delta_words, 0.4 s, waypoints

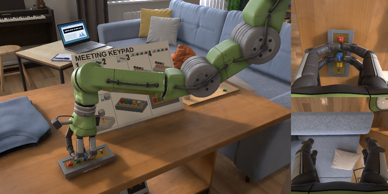R 937 366 1471, 0 100 0, -85 0 -53, 126, tips 18 -74 147, 18 74 147, -18 74 147, -18 -74 147. L -199 534 641, -19 97 -12, -55 -1 83, 0, tips 18 7 130, 18 -4 130, -18 -13 130, -18 13 130. Base. Camera 574, 0 46 89, 100 -1 0

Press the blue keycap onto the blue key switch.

R tipaway 0 L left 1 down 1 away 1t500497498i500505497m500505498r500494497 B500500500
